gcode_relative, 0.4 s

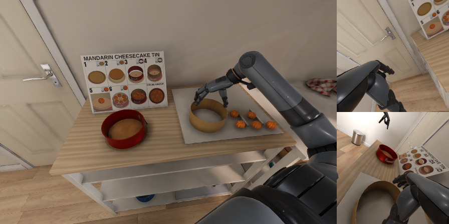R 453 -434 124, 0 0 -100, 63 78 0, 96, tips 17 -17 120, 29 110 121, 6 111 122, -18 111 119. L 563 381 154, 0 0 -100, -100 0 0, 66, tips 17 11 123, 28 -100 125, 6 -44 75, -13 -40 67. Base. Head -28 43. Camera 123 -39 516, 65 -34 -68, -47 -88 0

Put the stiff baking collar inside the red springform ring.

T1 G91 G1 X-1.0 Y-4.2 Z-4.7 A0.1 B-0.1 C-0.9 S96.0
T2 G91 G1 X0.0 Y0.0 Z0.0 A0.0 B0.0 C0.0 S66.7
